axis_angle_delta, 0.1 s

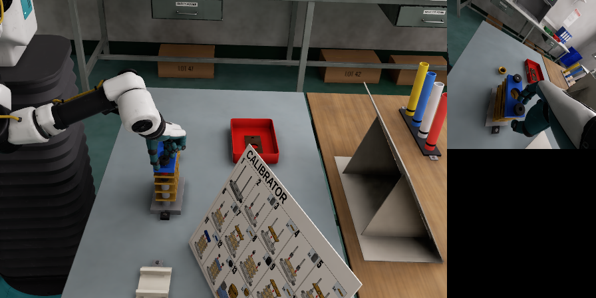R 444 -393 969, 0 0 -100, 51 86 0, 42, tips 14 18 125, 23 75 126, 6 75 125, -10 41 66, -22 39 59. Base. Camera 498 -1347 1683, 8 81 -58, 100 -8 3

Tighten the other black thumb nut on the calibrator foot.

position: 0.0 0.0 0.0; rotation: 0.00 0.00 1.00 16.5; gripper: 4.2; thumb: 0.0 0.0 0.0; middle: 0.0 0.0 0.0; ring: 0.0 0.0 0.0; little: 0.0 0.0 -0.1
base: 0.0 0.0 0.0
